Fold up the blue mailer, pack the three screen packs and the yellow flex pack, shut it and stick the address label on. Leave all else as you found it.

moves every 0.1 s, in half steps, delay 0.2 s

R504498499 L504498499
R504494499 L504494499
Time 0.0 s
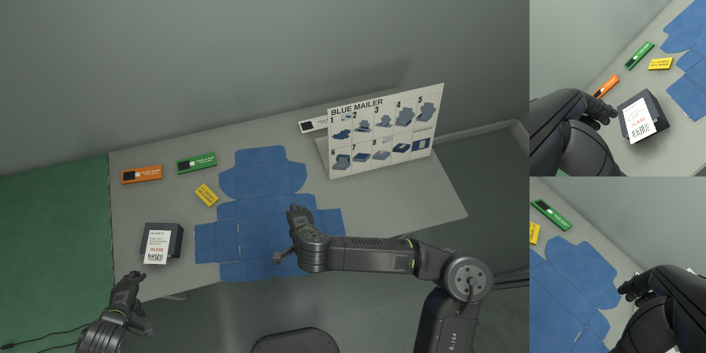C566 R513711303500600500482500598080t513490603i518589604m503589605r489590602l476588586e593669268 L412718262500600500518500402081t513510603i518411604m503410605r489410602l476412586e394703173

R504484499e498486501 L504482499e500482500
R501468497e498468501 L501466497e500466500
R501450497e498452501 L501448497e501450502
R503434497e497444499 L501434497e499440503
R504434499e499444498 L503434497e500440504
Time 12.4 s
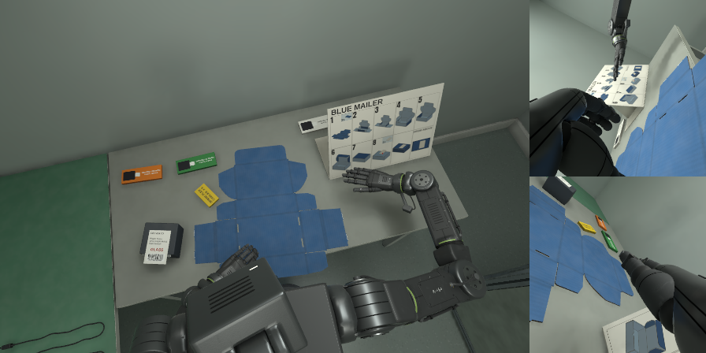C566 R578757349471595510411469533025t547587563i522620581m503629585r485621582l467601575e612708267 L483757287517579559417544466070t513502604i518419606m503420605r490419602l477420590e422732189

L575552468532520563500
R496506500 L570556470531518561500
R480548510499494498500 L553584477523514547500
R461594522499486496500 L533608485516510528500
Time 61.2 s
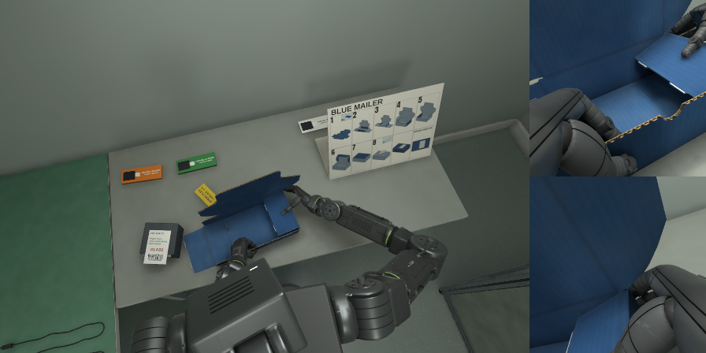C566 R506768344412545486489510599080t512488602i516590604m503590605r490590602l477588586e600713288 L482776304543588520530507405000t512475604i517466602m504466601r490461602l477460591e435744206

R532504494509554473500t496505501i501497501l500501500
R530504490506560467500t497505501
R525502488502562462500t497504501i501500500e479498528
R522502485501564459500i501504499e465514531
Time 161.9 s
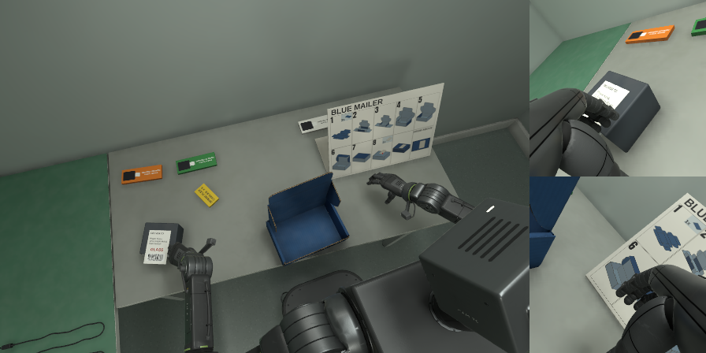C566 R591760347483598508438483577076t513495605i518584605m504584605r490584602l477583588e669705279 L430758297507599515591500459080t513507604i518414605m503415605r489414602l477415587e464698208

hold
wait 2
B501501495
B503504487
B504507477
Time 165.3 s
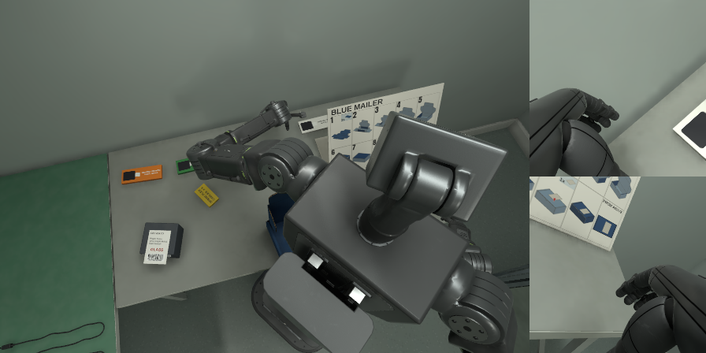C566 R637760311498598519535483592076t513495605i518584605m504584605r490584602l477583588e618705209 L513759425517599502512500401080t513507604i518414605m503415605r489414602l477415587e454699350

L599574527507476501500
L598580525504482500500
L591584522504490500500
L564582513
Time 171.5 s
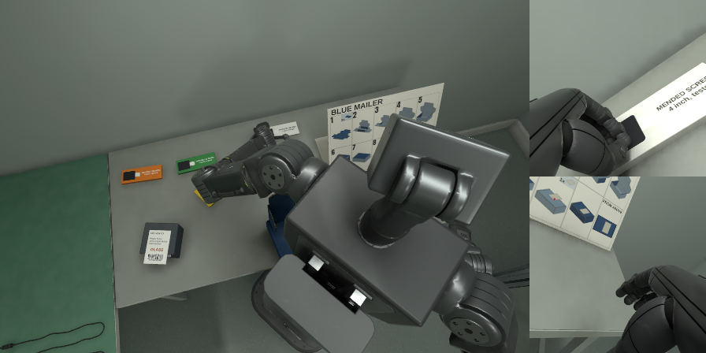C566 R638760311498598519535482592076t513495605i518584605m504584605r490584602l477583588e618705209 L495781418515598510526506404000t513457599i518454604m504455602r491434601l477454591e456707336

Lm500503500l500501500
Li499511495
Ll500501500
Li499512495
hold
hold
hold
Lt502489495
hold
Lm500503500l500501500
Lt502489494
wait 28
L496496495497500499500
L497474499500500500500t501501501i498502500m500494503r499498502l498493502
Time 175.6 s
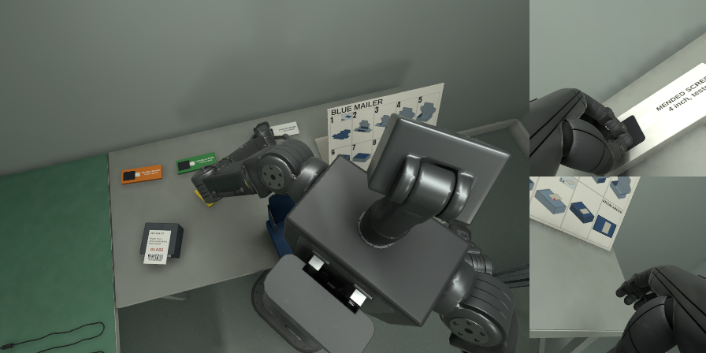C566 R638760311498598519535482592076t513495605i518584605m504584605r490584602l477583588e618705209 L495781418515598510526506404000t513456599i520455604m504455602r491434601l477455591e456706336

L507470506500500504500t500527508i499483504m500476505r499489502l496479502
L522472517497502508500t498545506i499465502m500464503r500481501l498467499
L533484519494502511500t499543503i499465500m500471501r500483499l500471496
L539492521492502512500t500530498i499475497m500484499r500490499
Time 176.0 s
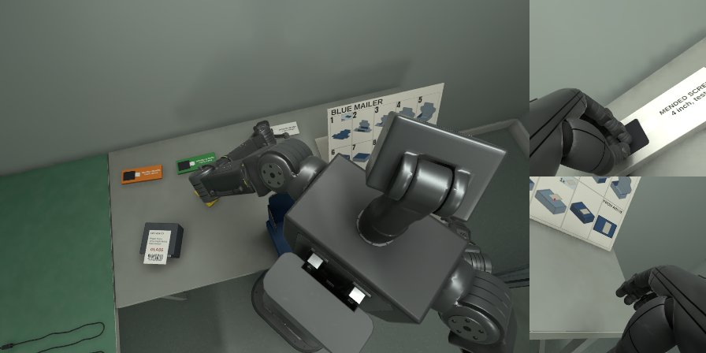C566 R637759311498598519535483592076t513495605i518584605m504584605r490584602l477583588e618706209 L496778419512599509525506403028t512477607i519439608m503435607r490424603l474436594e455705337

L539496523490502513500m500491498l503492496
L538496524490504513500l501494497
L536494525492504512500l500494497e529506546
L534494521492504512500
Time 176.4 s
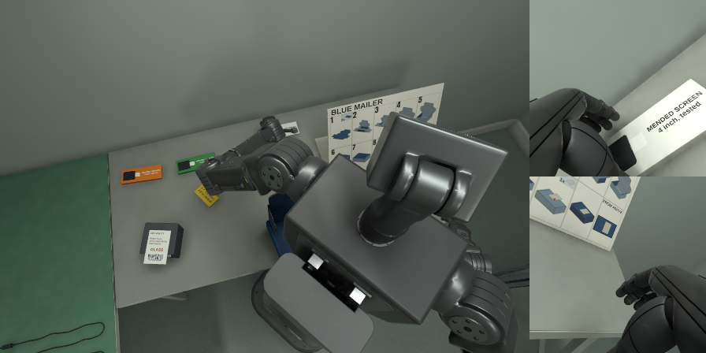C566 R637760311498598519535483592076t513495605i518584605m504584605r490584602l477583588e618705209 L502777423505600504524502403078t512506605i518415605m503416605r490414602l477420590e460707344

L525496514
hold
Ll500498499
hold
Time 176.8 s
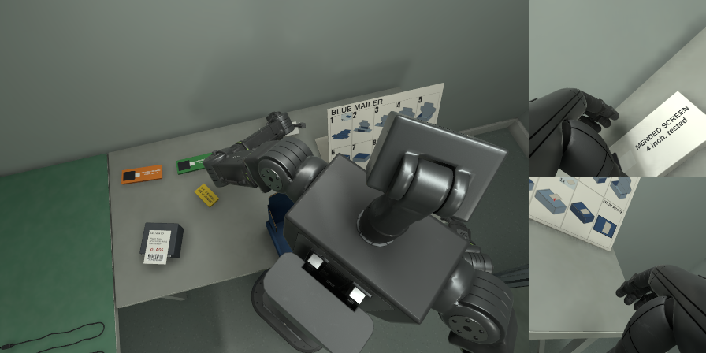C566 R637760312498598519535483592076t513495605i518584605m504584605r490584602l477583588e618706209 L507777426500600500522500402080t512507604i518414605m503415605r490414602l477417588e463708349

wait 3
L500500500
hold
L500500500
hold
hold
L499514498
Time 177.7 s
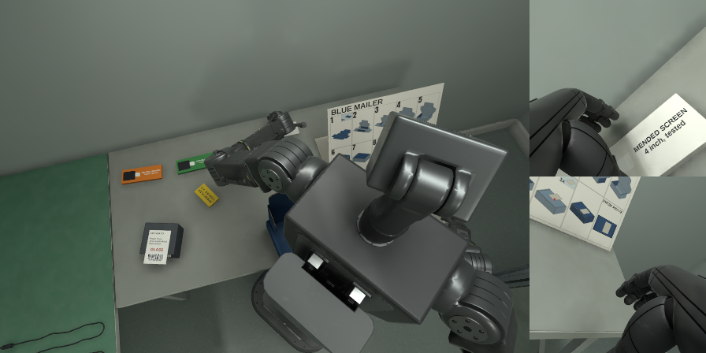C566 R637760311498598519535483592076t513495605i518584605m504584605r490584602l477583588e618706209 L507777426500600500522500402080t512507604i518414605m503415605r490414602l477415587e464708349

L499528498
L499540498
L497540499
L497528499
hold
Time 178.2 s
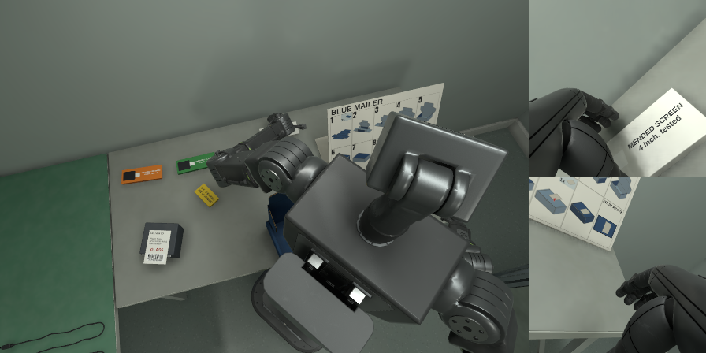C566 R637760311498598519535483592076t513495605i518584605m504584605r490584602l477583588e618706209 L507781426500600500522500402080t512507604i518414605m503415605r490414602l477415587e466710349

hold
hold
Lt500497500i500503500m500504500r500502500l500502501
Lt500495500i500505500m500506500r500505500l500504502
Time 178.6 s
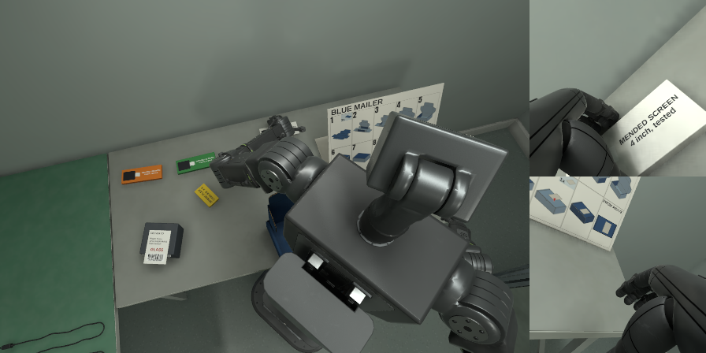C566 R637760311498598519535483592076t513495605i518584605m504584605r490584602l477583588e618706209 L507784426500600500522500402080t512507604i518414605m504414605r490414602l477415587e467711348

Lt500495500i500505500
Lt500495500i500504500m500506501r500505500l500504502
Lt500495500i500505500m500506501r500505500l500504502
Lt500495500i500505500m500506501r500505500l500504502
Lt500495500i500505500r500505500l500504502
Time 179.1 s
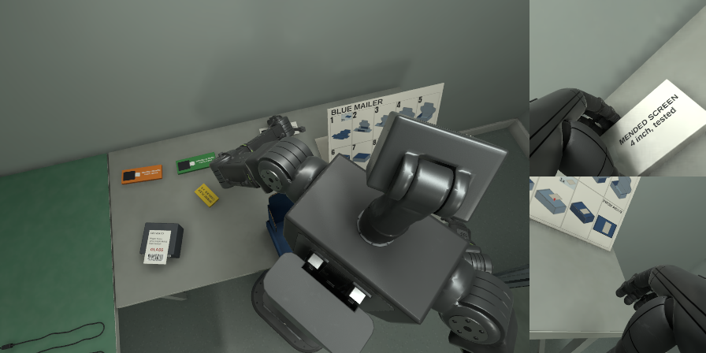C566 R637760311498598519535483592076t513495605i518584605m504584605r490584602l477583588e618706209 L507784426500600500522500402069t513501604i518420605m504418605r490420602l477420590e467711349

Lt500495500i500505500r500505500l500505501
L501498497t500495500i500505500m500505500r500505500l500505501
L501474497t500499500i500499500r500505500l500505500
L499444496t500501500i500499500m500505500r500499500l500505500
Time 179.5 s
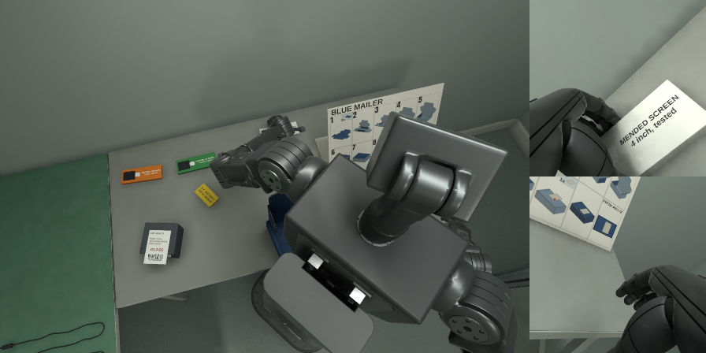C566 R637760311498598519535483592076t513495605i518584605m504584605r490584602l477583588e618706209 L507784426500600501522501402061t513496604i518426605m504419605r490425602l477426592e467711348

L479414491m500505500r500499500l500504500
L457398483t500499500m500505500l500504500e426440497
L427390473m500505500l500504500
L415390470m500505500l500504500
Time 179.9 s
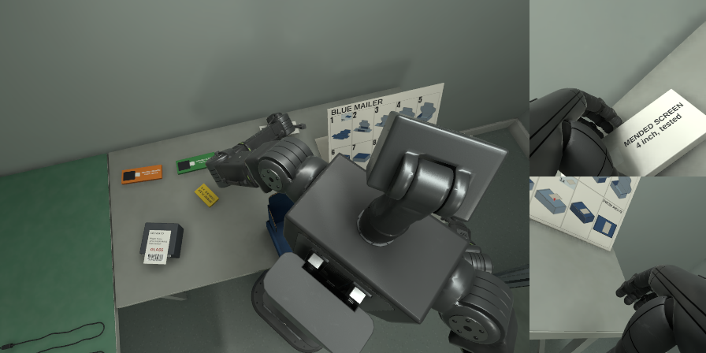C566 R637760312498598519535483592076t513495605i518584605m504584605r490584602l477583588e618706209 L505775425500600501522500402059t513497604i518425605m504426605r490426602l477432592e460706348

L434418475498500501500m500505500l500504500
Lm500505500l500504500
Lm500505500l500504500
Lm500505500l500505500
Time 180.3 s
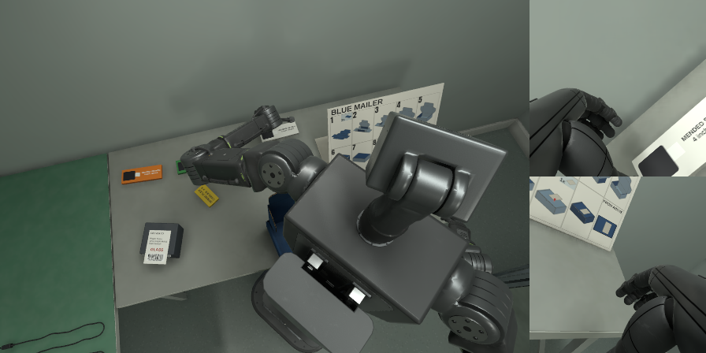C566 R637759311498598519535482592076t513495605i518584605m504584605r490584602l477583588e618706209 L493759421500600500522500402055t513496604i518425605m504432605r490426602l477437592e448694345

Lm500505500l500505500
Lm500505500l500505500
Lm500505500l500505500
Lm500505500l500505500
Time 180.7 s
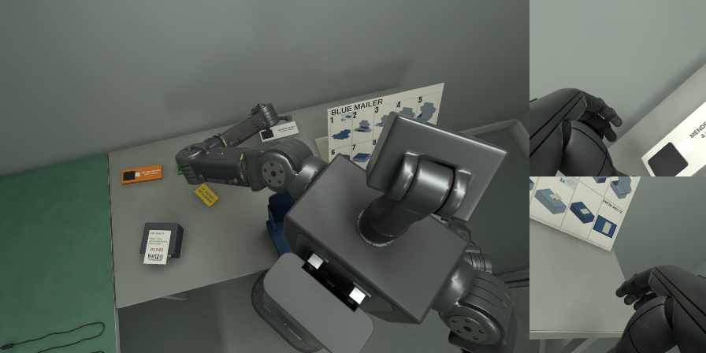C566 R637760311498598519535483592076t513495605i518584605m504584605r490584602l477583588e618706209 L493758421500600500522500402051t513496604i518425605m504439605r490426602l477443592e447694345

L497498497m500505500l500505500
Lm500505500l500505500
Lm500505500l500505500
Lm500505500l500505500
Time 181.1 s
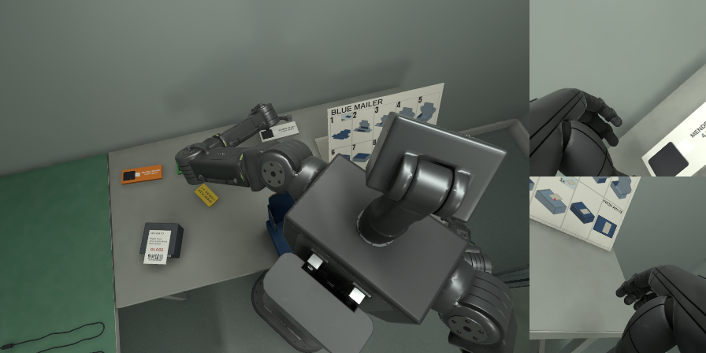C566 R637760311498598519535483592076t513495605i518584605m504584605r490584602l477583588e618706209 L492758421500600500522500402049t513496604i518425605m504444605r490426602l477448592e447693345

Lm500505500l500506500
Lm500505500l500504500
Lm500505500
Lm500505500
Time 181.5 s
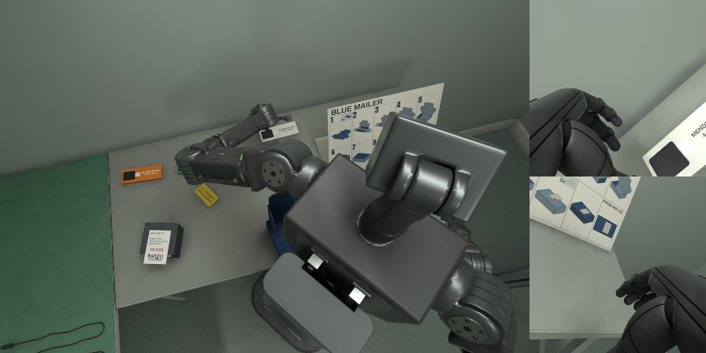C566 R637760311498598519535483592076t513495605i518584605m504584605r490584602l477583588e618706209 L492758421500600500522500402045t513496604i518425605m504451605r490426602l477455592e447693345

Lm500505500
Lt500495500i500502500m500501499l499493500
Lt500486499i500507500m500502498r500501500l500488500
Lt500496500i500502500m500502500r500502500l499495500
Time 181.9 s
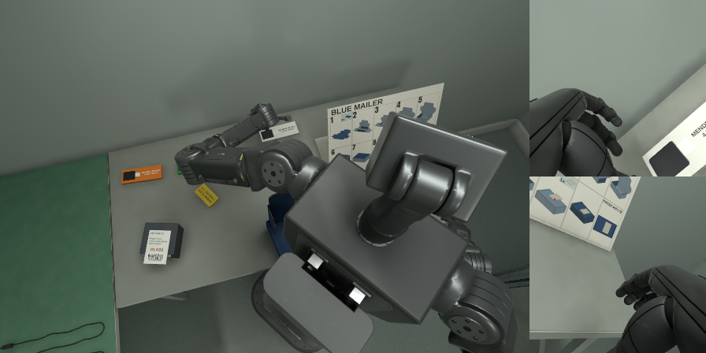C566 R637760311498598519535483592076t513495605i518584605m504584605r490584602l477583588e618706209 L492758421500600500522500402043t513496604i518425605m504456606r490426602l477456592e447693345

Lt500494500i500505500r500505500l500506500
Lt500495500i500505500r500505500l500506500
Li500505500r500505500l501506499
Lt500494500i500505500r500505500
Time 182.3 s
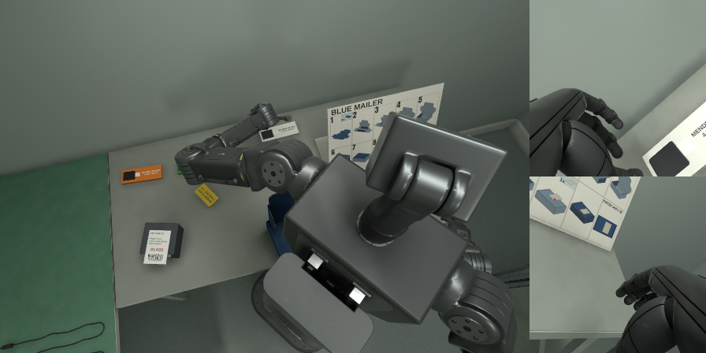C566 R637760311498598519535483592076t513495605i518584605m504584605r490584602l477583588e618706209 L492758421500600500522500402031t513487604i518430605m504458605r490429602l476452592e447693345

Lt500495500i500505500r500505500
Li500505500r500505500l500501500
Lt500495500i500505500r500505500
Lt499495500i500505500r500505500
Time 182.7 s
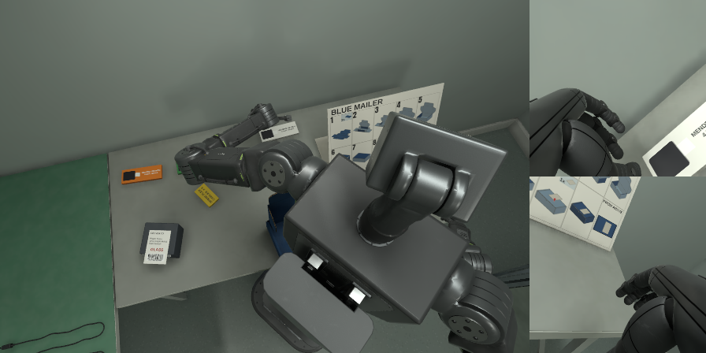C566 R637760311498598519535483592076t513495605i518584605m504584605r490584602l477583588e618706209 L492758421500600500522500402020t513480604i518437605m504458605r490435602l477456591e447693345

Lt499495500i500505500r500505500
Lt500495500i500505500r500505500
Lt500496500i500505500r500505500
Lt500496500i500505500r500505500
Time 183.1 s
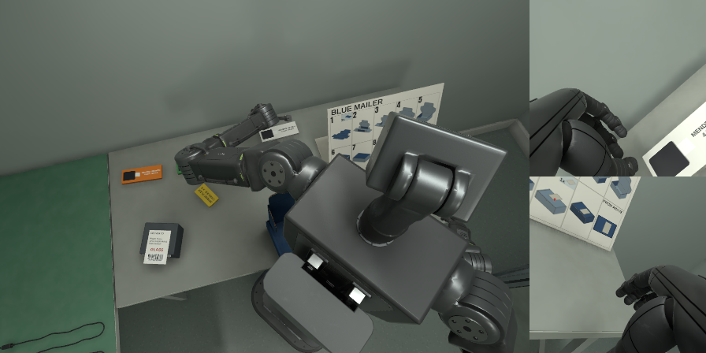C566 R637760311498598519535483592076t513495605i518584605m504584605r490584602l477583588e618706209 L492758421500600500522500402011t512474604i518444605m504458605r490442602l477456591e447693345

Lt500496500i500506500r500505500
Lt500496500i500506500r500505500
L502500499t500501500i500501500m500492500r500503500l500495500
L512512504500498500500t500508500i500494500m500487500r500495500l500488500
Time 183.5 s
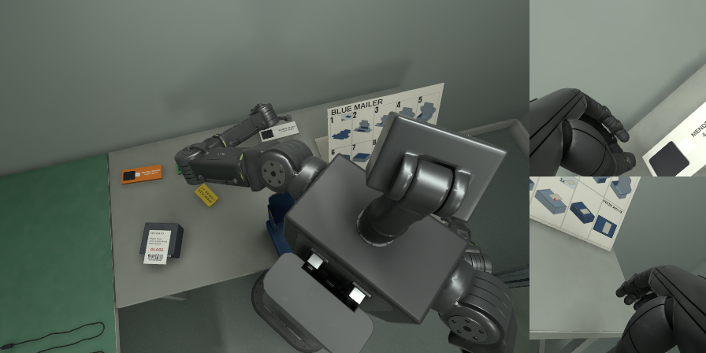C566 R637760311498598519535483592076t513495605i518584605m504584605r490584602l477583588e618706209 L492758421500600500522500402003t513470604i518450606m504458605r490448602l477456591e447693345

L526528507t500514500i500487500m500484500r500492500l499482500
L536542509500496500500t500518500i500483500m500485500r500487500l500483501
L543548511500496500500t500519500i500482500m500484500r500485500l500480500
L543548511502496499500t500519500i500482500m500483501r500481500l500484499
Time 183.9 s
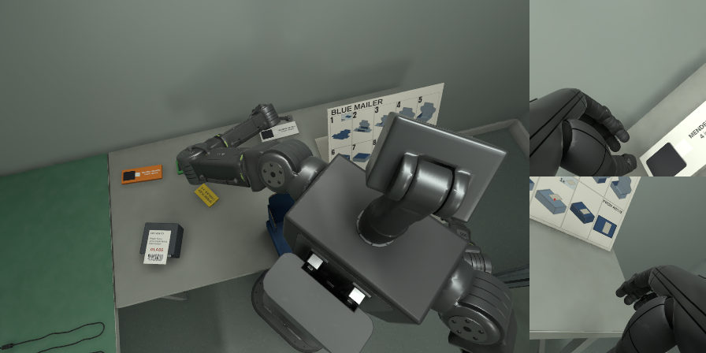C566 R637760311498598519535483592076t513495605i518584605m504584605r490584602l477583588e618706209 L495761421500600500523500403022t513478604i518442606m504445605r490443602l476442592e450697346

L545548510502496499500t500519500i500482500m500479500r500485500l500484497
L543550511502496499500i500486500m500482500r500486499l501489496
L543550511500496500500t500508499r500490499e553538513
L532550509r500493500l500495498e545530510
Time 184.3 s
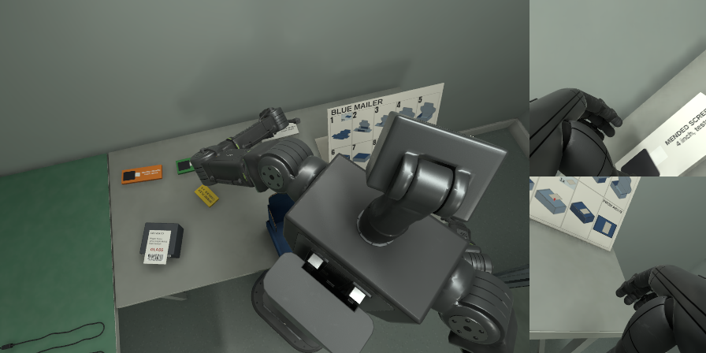C566 R637760311498598519535483592076t513495605i518584605m504584605r490584602l477583588e618706209 L502769424500600500526500403068t513502605i518419606m504422606r490423603l476422590e459705348

L519550503r500496500e535524506
L506552500t500501500e528520500
L501552497
L499538498
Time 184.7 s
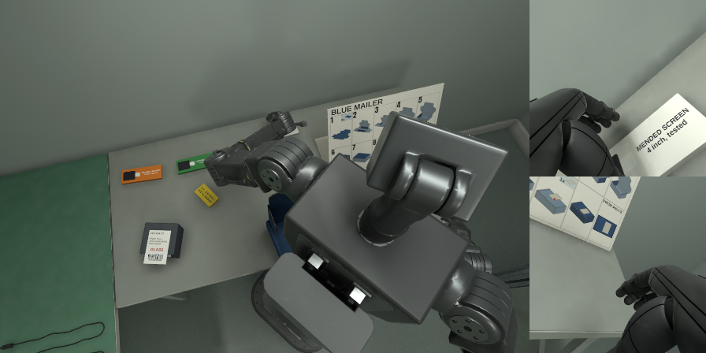C566 R637760312498598519535483592076t513495605i518584605m504584605r490584602l477583588e618706209 L507779425500600499527500404079t513507604i518416606m504414606r489414602l477415587e465709349

hold
hold
hold
hold
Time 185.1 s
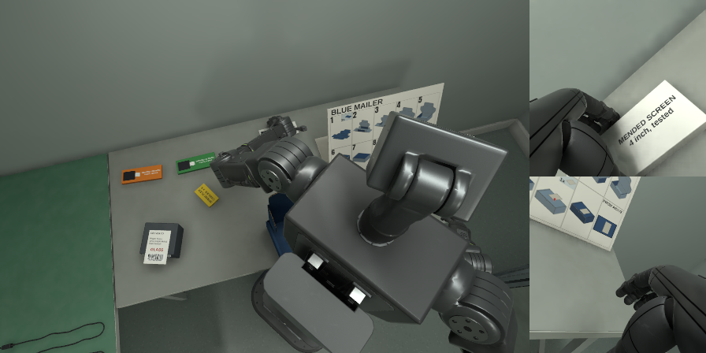C566 R637760311498598519535483592076t513495605i518584605m504584605r490584602l477583588e618705209 L507784425500600500527500404079t512507604i518416606m504415606r489414602l477415587e468711349

Lt500494500i500501499m500504499r500505500l500504502
Li500501499m500504499
Li500501499m500505500r500505500l500504502
Lt500495500i500499499m500506501r500505500l500504502
Lt500494500i500499499m500506501r500505500l500504502
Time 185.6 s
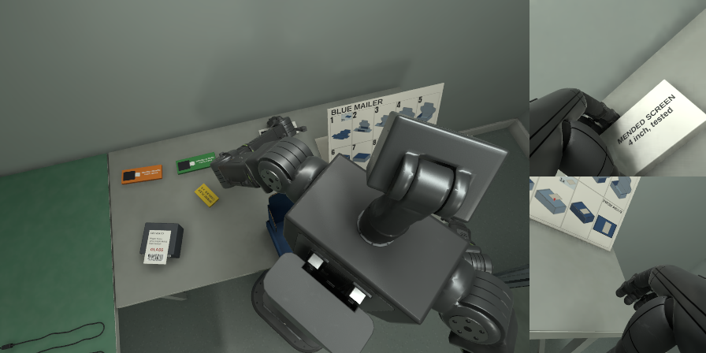C566 R637760311498598519535483592076t513495605i518584605m504584605r490584602l477583588e618705209 L507784425500600500527500404070t513501604i517419607m504418605r490419602l477419589e468711349

Lt500494500i500498498r500505500l500504502
Lt500495500i500493498m500505500r500505500l500504501
Lt500495500m500505500r500505500l500505501
Lt500499500r500501500l500505500
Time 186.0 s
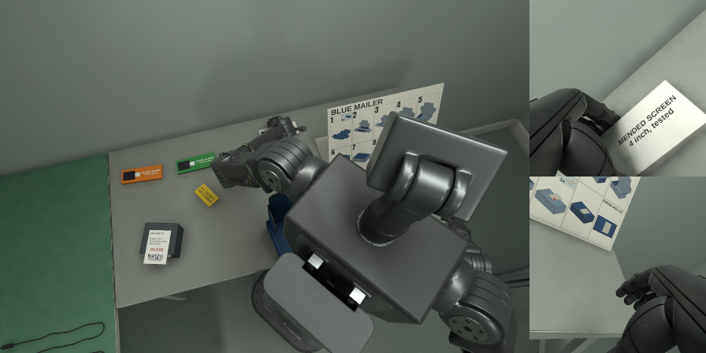C566 R637760311498598519535483592076t513495605i518584605m504584605r490584602l477583588e618705209 L507784425500600500527500404062t513495604i517420607m504422605r490424602l477424592e468711349

Lm500505500l500502499
hold
Lm500505500
Lt500494500i500501500m500501500r500499500l499492499
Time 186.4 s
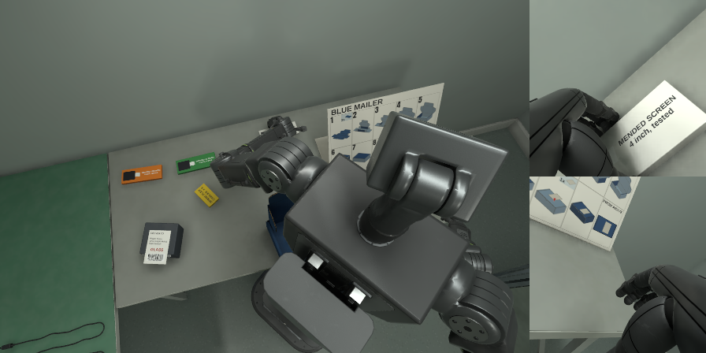C566 R637760311498598519535483592076t513495605i518584605m504584605r490584602l477583588e618705209 L507784425500600500527500404063t513495604i517415606m504424605r489425602l478431592e468711349

Lt501482499i500507502m500504500r500500501
Lt502471496i500512502m500507499r500501500
Lt501470494i500512502m500510499r500505500
Li500512501m500514498
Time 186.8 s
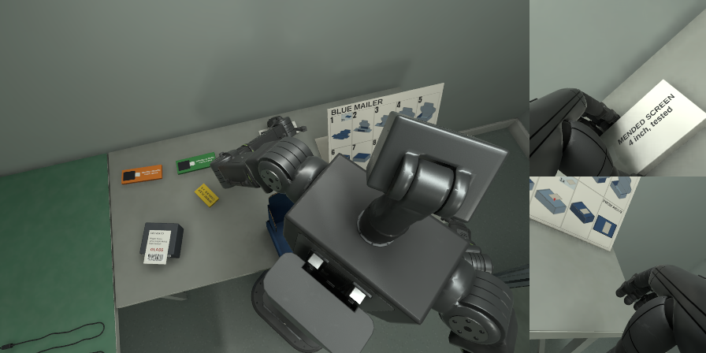C566 R637760311498598519535483592076t513495605i518584605m504584605r490584602l477583588e618705209 L507784425500600500527500404056t514490605i517420607m504423605r489423602l477424591e468711349

Lt500473494i500512501m500516498r501507500l500501500
L498492501
L500476500r501507500
L499460498
L499450498
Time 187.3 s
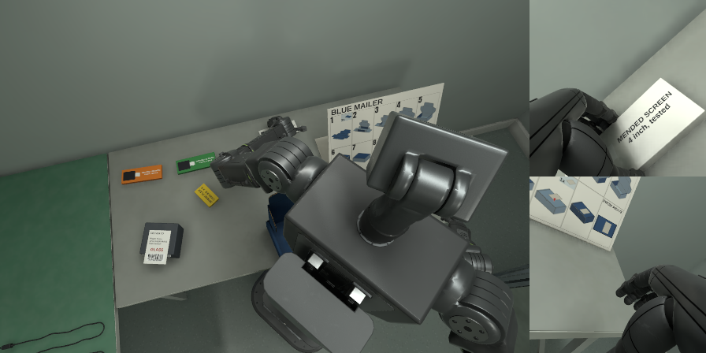C566 R637760311498598519535483592076t513495605i518584605m504584605r490584602l477583588e618705209 L507783425500600500527500404054t514489605i517422607m503424605r489424602l478427592e467711349

L484440493
L460424486t499472493i500509501m501514498
L435408477e417432486
L417396471e406416480
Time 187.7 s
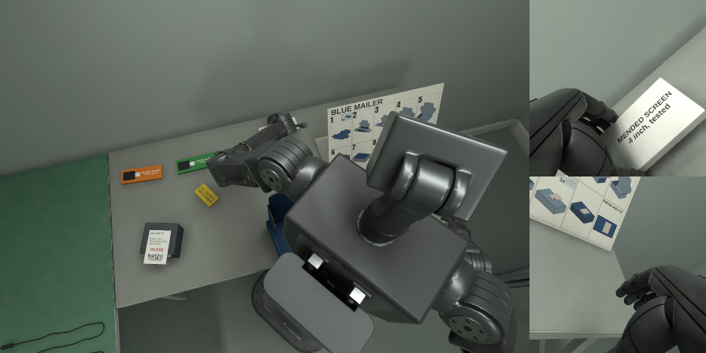C566 R637760311498598519535483592076t513495605i518584605m504584605r490584602l477583588e618705209 L505775425500600500527500404054t514489605i517423607m503424605r489424602l478428592e461707348

L424406472500500500500e418420479
L451438481e448446484
hold
Lt498472493
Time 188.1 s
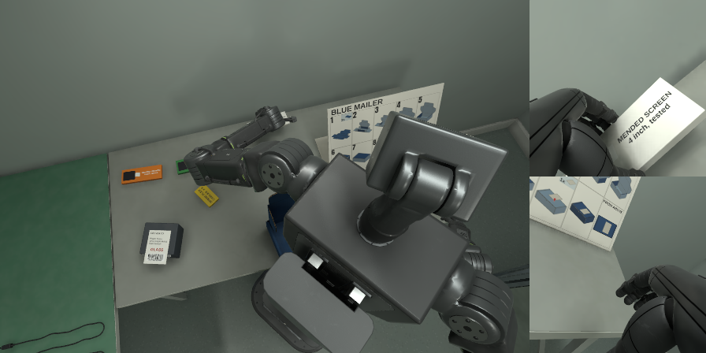C566 R637759311498598519535482592076t513495605i518584605m504584605r490584602l477583588e618705209 L493759420500600500527500404054t514489605i517422607m503424605r490424602l478427592e448695345

hold
hold
L499498498
B499498504
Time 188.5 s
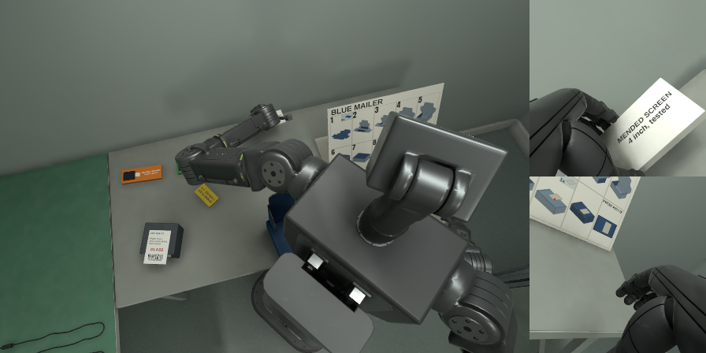C566 R637760311498598519535483592076t513495605i518584605m504584605r490584602l477583588e618705209 L492758420500600500527500404054t513490605i517422607m503424605r490424602l478427592e447694345

B496493513
B492487524
B489481535
B487476544
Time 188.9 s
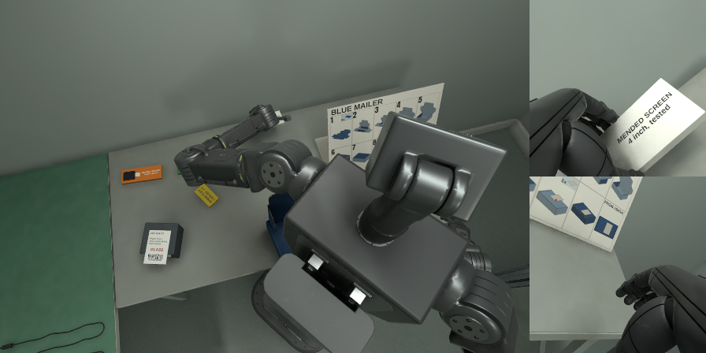C566 R637760313498598519532483593076t513495605i518584605m504584605r490584602l477583588e621705209 L487758416500600499531500405054t513490605i517422607m503424605r490424602l477427592e446693338

B484471553
B482467561
B481463567
B480460572
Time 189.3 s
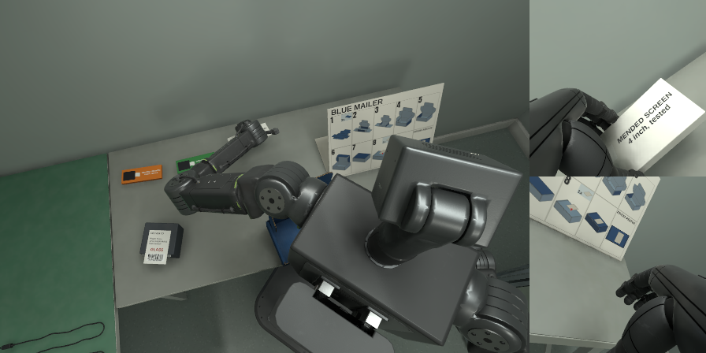C566 R635760314495598519519483597076t513495605i518584605m504584605r490584602l477583588e635705211 L474758397500600500543500410054t513490605i517422607m503424605r490424602l477426592e442694311

B478458577
B477456580
Lt498472493 B477456581
B478456580
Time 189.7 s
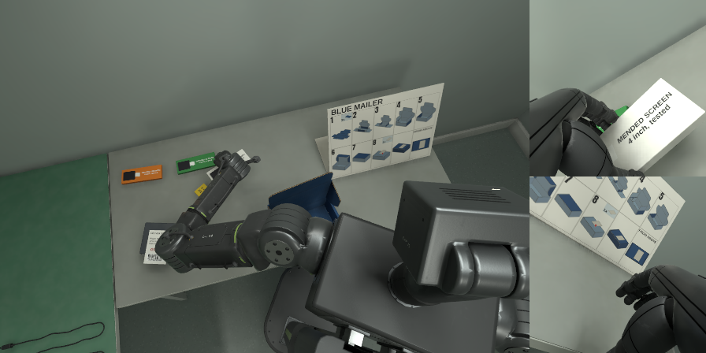C566 R632760318491598517498483598076t513495605i518584605m504584605r490584602l477583588e655705217 L456758363500600500562500421054t513490605i517422607m503424605r490424602l477426592e444694271

B478457578
B479458575
B480461570
B482465564
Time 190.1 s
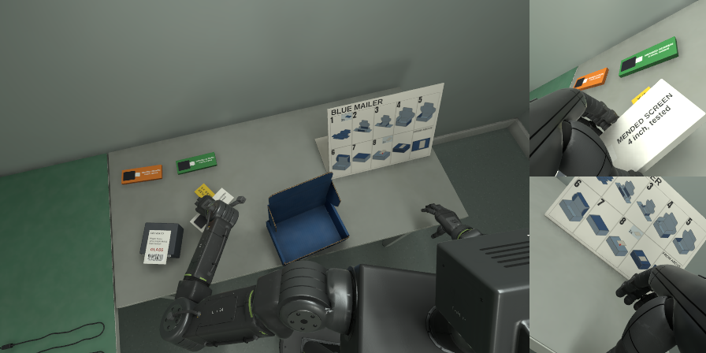C566 R628759320488598515474483595076t513495605i518584605m504584605r490584602l477583588e674705227 L446758323500600500578500438054t512490605i517423607m503424605r490424602l477426592e456693231

B483469557
B485473550
B488479540
L498500501 B491484530
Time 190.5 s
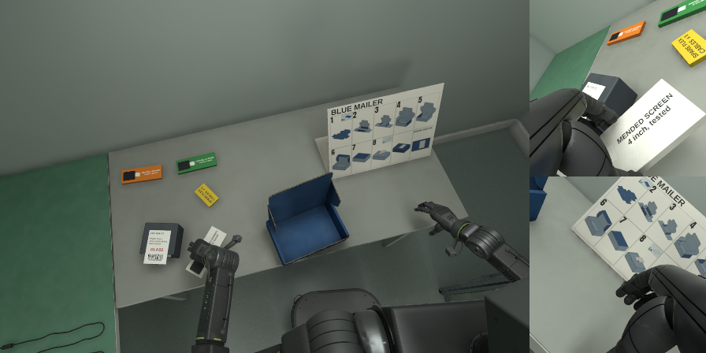C566 R625760321485598512457482589076t513495605i518584605m504584605r490584602l477583588e686705238 L446757290500600500589500453054t512490605i517423607m503424605r490424602l477426592e471694204

B494489520
B497495510
hold
hold
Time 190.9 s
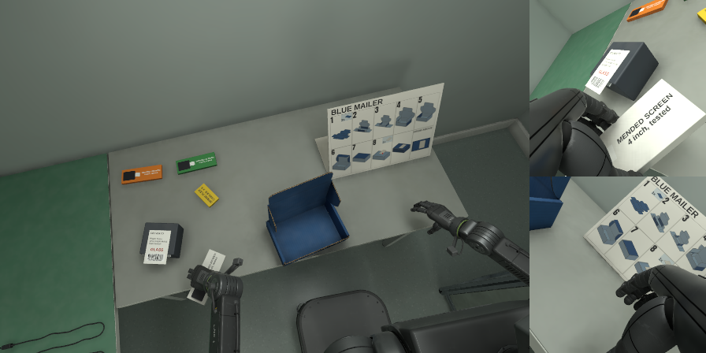C566 R623760322484598511450482585076t513495605i518584605m504584605r490584602l477583588e690705243 L447757276500600500592500461054t512490605i517423607m503424605r490424602l477426592e478693194

hold
hold
hold
R523504482498504501500 L508498514503522503500
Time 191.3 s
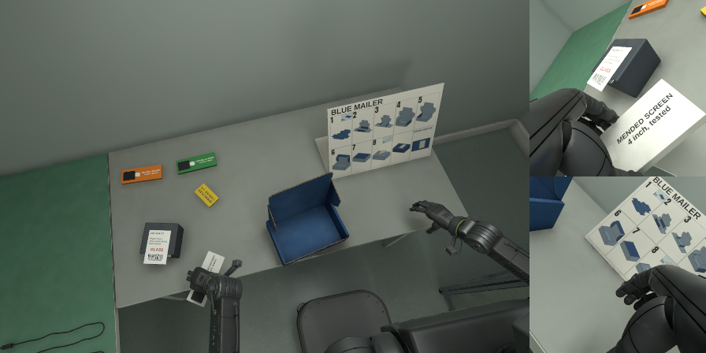C566 R622760322484598511450483585076t513495605i518584605m504584605r490584602l477583588e690705243 L447758276500600500592500461054t512490605i517423607m503424605r490424602l477426592e478693194

R542510466497506499500 L519498531508546503500
R559514453495508498500 L550498545510562504500
R565516446495508498500 L587498549510568504500
R568516445494510496500 L621498551510562504500t501472494i500508501m501514499e499502503
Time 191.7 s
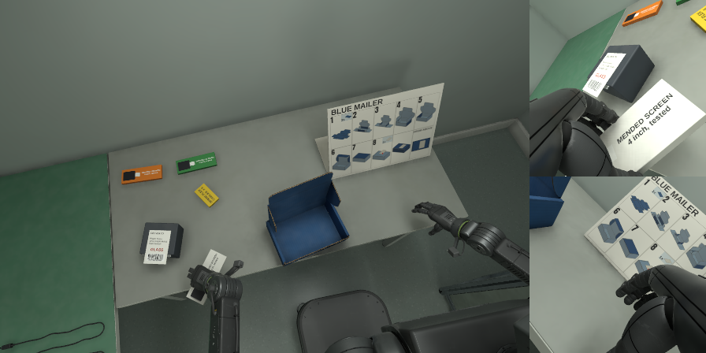C566 R627760319484598510452483586076t513495605i518584605m504584605r490584602l477583588e693702238 L448758280499600502586502448054t512490605i517423607m503424605r490424602l477426592e476691194

R566516445495510498500 L647498551509554505500e510520509
R567516447495510498500 L661500548508546503500e523538514
R567516447494510496500 L667502547507540501500e533554519
R566516445494510496500 L669502545507536501500e542564524
